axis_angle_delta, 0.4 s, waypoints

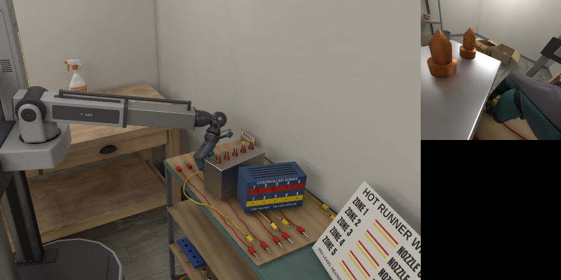R 724 -131 916, 17 -28 -94, -87 -50 0, 0, tips 12 44 121, 15 65 123, 6 33 71, -8 29 64, -17 31 56. Base. Camera 514 -1584 1884, 13 87 -48, 99 -14 1

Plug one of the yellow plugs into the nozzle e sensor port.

position: -0.2 0.1 -0.1; rotation: -0.77 -0.37 0.53 0.2; thumb: 1.2 3.9 -2.8; index: 0.9 -4.4 -2.2; middle: 0.0 0.0 0.0; ring: 0.0 0.0 -0.1; little: 0.0 0.0 0.0
